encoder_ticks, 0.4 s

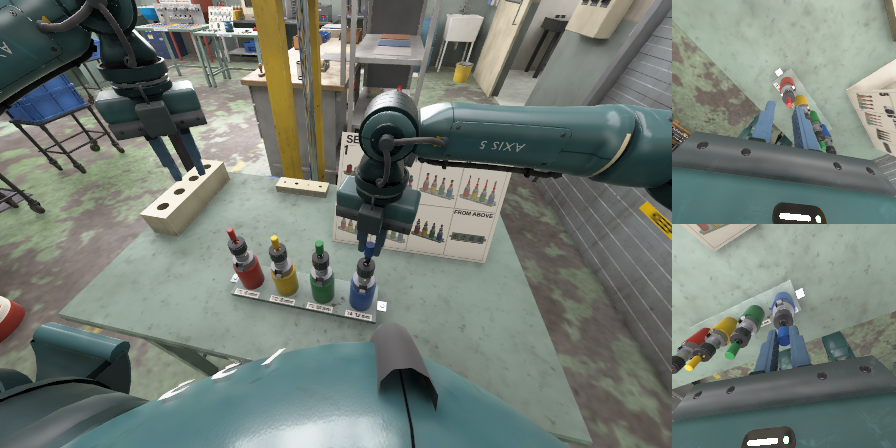R joints 98 15 -91 104 -82 89 -81, 374 12 993, -1 0 -100, -17 -99 0, 16. L joints 103 69 -79 110 -77 110 -95, 389 329 1096, 0 0 -100, 64 -76 0, 25. Torso joints 387. Base. Head 12 46. Camera 108 17 1316, 68 14 -72, 21 -98 0
3166,2213,1008,3231,1118,3060,1128,16,3225,2831,1151,3305,1176,3303,964,25,387,0,0,2048,2184,2570

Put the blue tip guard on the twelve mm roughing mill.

3156,2213,1000,3233,1106,3051,1129,9,3225,2831,1151,3305,1176,3303,964,25,387,0,0,2048,2183,2569
